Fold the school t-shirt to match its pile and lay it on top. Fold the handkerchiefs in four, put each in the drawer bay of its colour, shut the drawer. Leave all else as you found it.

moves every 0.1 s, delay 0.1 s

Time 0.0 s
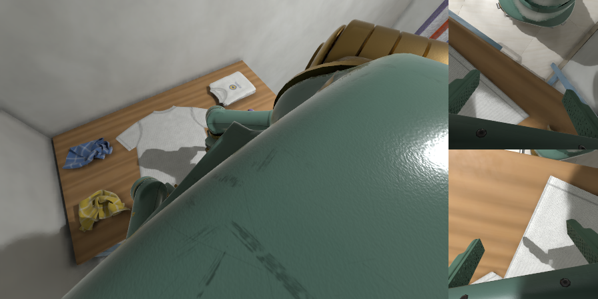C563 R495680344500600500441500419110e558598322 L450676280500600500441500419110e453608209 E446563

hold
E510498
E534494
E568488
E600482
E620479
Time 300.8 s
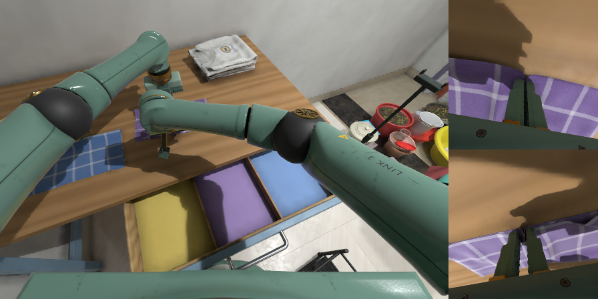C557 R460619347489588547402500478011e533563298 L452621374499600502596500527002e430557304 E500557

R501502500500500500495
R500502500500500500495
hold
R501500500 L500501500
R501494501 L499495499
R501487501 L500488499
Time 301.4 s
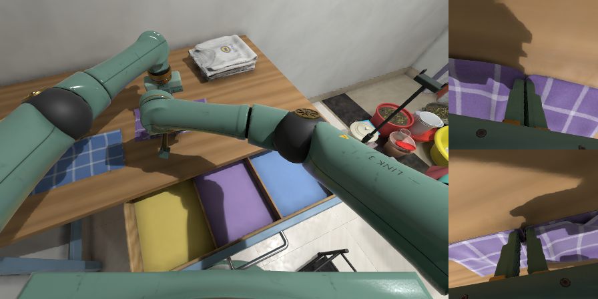C557 R460619347489588547402500478010e534563298 L452620374499600502596500527002e430557304 E500557

R500482500 L500482499
R500481499 L501480499
R500481499 L500481500
R501484500 L500484500
R500490500 L500491499
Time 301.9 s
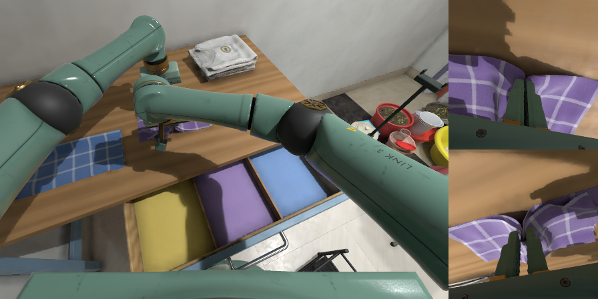C557 R460610347489588547403500478010e535560300 L452612374499600502596500527002e427554304 E500557

L500496499
hold
hold
hold
R501496499 L501496500
R501492499 L501492500
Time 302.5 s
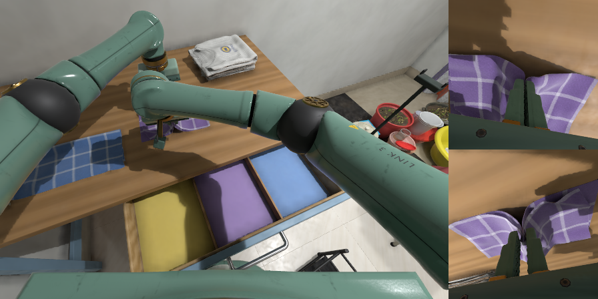C557 R460608347489588547402500478010e535559300 L452610374499600502596500527002e427553305 E500557

R500489500 L500488499
R500488499 L499487499
R500486499 L499486499500499500500
R500484499499499500500 L500484498
R500483499 L500482499e497489501
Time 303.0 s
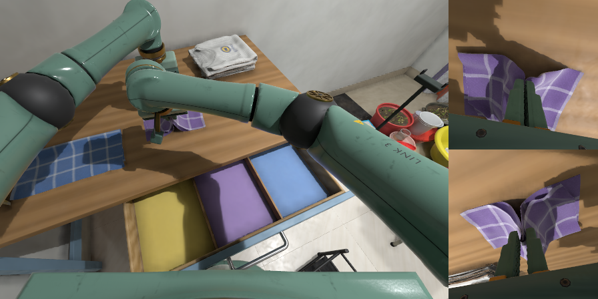C557 R460602347489588547403500478010e535556301 L452604374499600502596500528002e426551305 E500557

R500483498 L500482499e499488502
R501482497500499500500 L500483498499500500500e500490502
R501483498 L501483498
R501484498499499499500 L501484498499499500500
R501484498499499499500 L500484498
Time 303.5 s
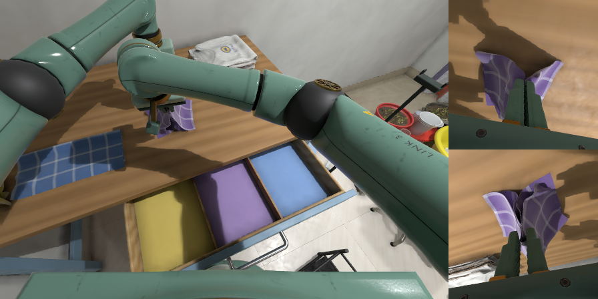C557 R460593346488588546403500476010e536552303 L452595373499600501596500528002e424546306 E500557

R501486497500498500500 L500486496499499500500
R503488497500497500500 L501488495499498500500
R505489496499496500500 L502490494499496500500
R507489494499494500500e513493505 L502490493499494499500
R510490493499491499500 L503491490498492499500
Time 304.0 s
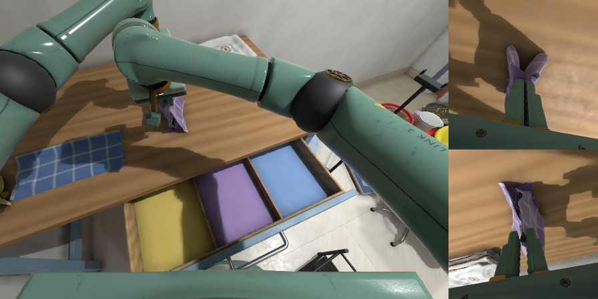C557 R462587344486589544405500470010e538549304 L453588371500600500594501533002e423543306 E500557

R512491492499489499500 L505491488498490499500
R514492492498488500500 L505492486498489499500
R516493491498487499500 L504493485498488499500
R516495491499487499500 L506494485498487499500
R516497492499487499500 L506495485498487499500
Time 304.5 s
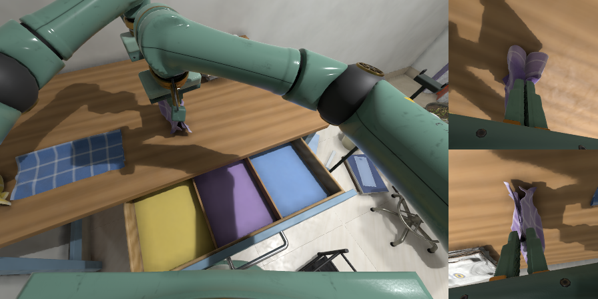C557 R469582341478590539413500450010e549548307 L455585365502600497586500551002e418541304 E500557

R516499492499487499500 L506498485498488499500
R515500492499488499500 L505499485499488499500
R516500491498488499500 L506499484499488499500
R517500491498487499500 L507499483498487499500
R518500492499486499500 L508499482498487499500
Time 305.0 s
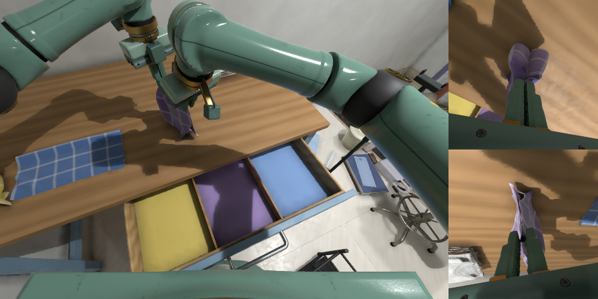C557 R478582336471591531427500432010e561550307 L458584357504600496572500569002e412540303 E500557

R519500493499485499500 L509499482498486498500
R519500492499485499500 L510499481499486498500
R519500492499485499500 L510500480499486499500
R518500492499485499500 L511499480499486499500
R517499493499485499500 L511498480499486498500
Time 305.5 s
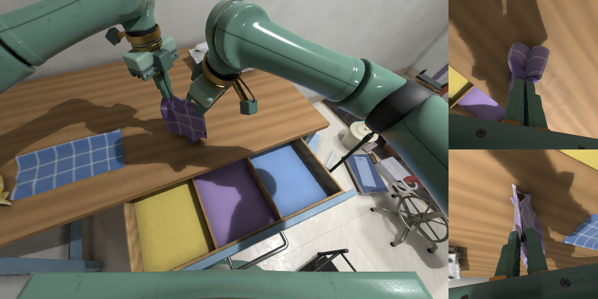C557 R487582333465591521449500414010e573554306 L463584347507600496552500586002e407539300 E500557

R517500493499485498500 L511499479499486498500
R517501493499486498500 L511499480499486498500
R516500493500487499500 L511499480499486498500
R515499492500487499500e512505496 L511499480499487498500
R514499492499487499500e510504496 L511499481499488499500
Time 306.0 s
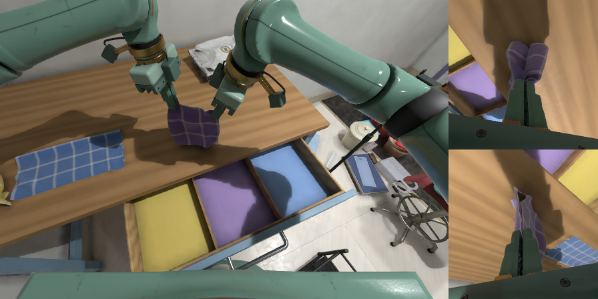C557 R496582329463592511473500404002e581555303 L469583337512599497528499596002e402537298 E500557

R513500493499488498500e509502496 L511500482499488499500
R512500493500489498500 L511500482499488499500
R512499492500489499500 L511500481499489498500
R513500492500488499500 L511500480500489498500
R513501492500488499500 L512501480500488499500
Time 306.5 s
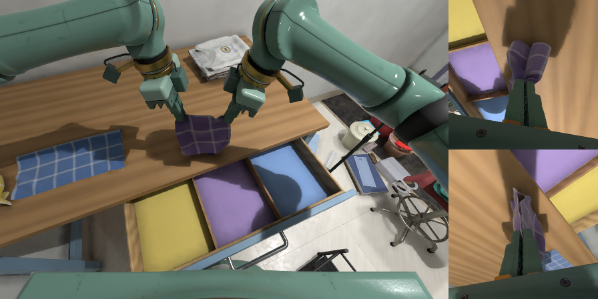C557 R503582325464593502495500400002e586557301 L475584327515599499506500600002e401535298 E500557

R512502492500488498500 L512501480499488499500
R511502492499488498500 L512501479499489499500
R510502492500489499500 L512502480500489499500
R510502492500490499500 L512501481500489499500
R510501492500490499500 L511502482500490499500
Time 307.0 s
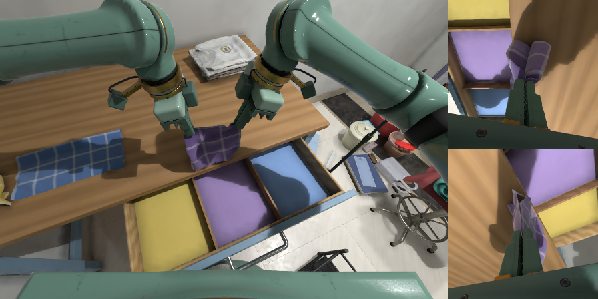C557 R509584321466594495516500401002e591557300 L481585317516599503485500599002e402533298 E500557

R509501493500490499500 L510503482500491499500
R507502493500491499500 L510503485500492499500
R506502493500493499500 L509502487500493499500
R506502494500494499500 L507502488500494499500
R505503494500495499500 L506502489500495499500
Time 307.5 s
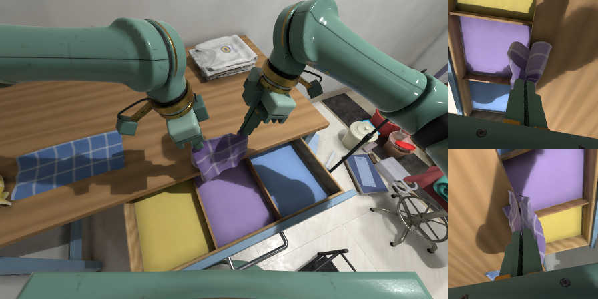C557 R513585318469594490531500405002e593557298 L486586309517598505469500595002e405531299 E500557

R503504494500497499500 L504503492500497499500
R503506495500498499500 L504505493500498499500
R502508496500498499500 L503508494500498499500
R502509496500498499500 L503509495500498499500
R502510497501498500500e500511496 L502510495501498500500
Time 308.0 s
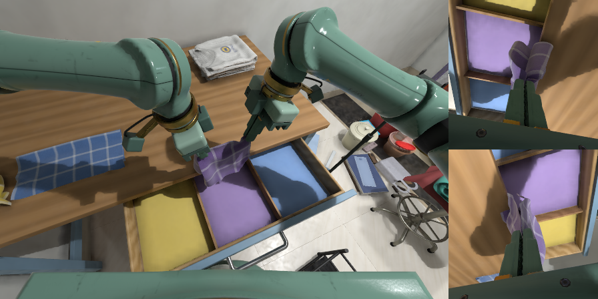C557 R515588316471595488537499407002e595559297 L488589305518598506464501593002e406532300 E500557

R502510497501498500500 L502510495
R501511497 L502510497500499499500
R501510498 L501510498500499499500
R500509499 L500509498
R500507499 L501508499
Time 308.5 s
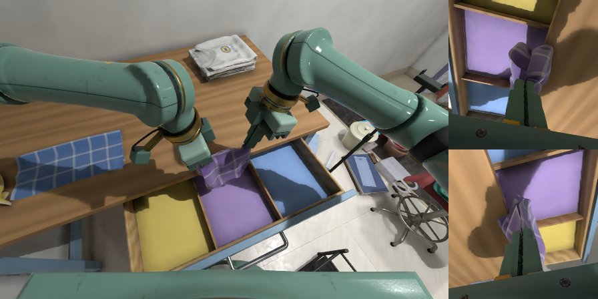C557 R516594314472595488539500408002e595564295 L489595303519598507462500592002e407536301 E500557

R500506499500499499500 L500507499
R500505499 L500506500
R500503500500500500500
hold
L500499499
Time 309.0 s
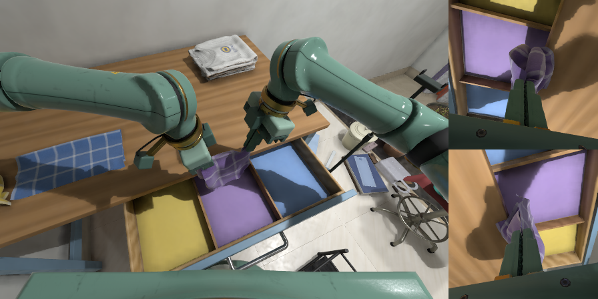C557 R516596314472595488539500408002e595566294 L489598303519598507462500592002e407539301 E500557

hold
hold
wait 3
R501496498 L500496498499500502500
R502493496 L501493496498500505500
R502490495 L502490494497500508500
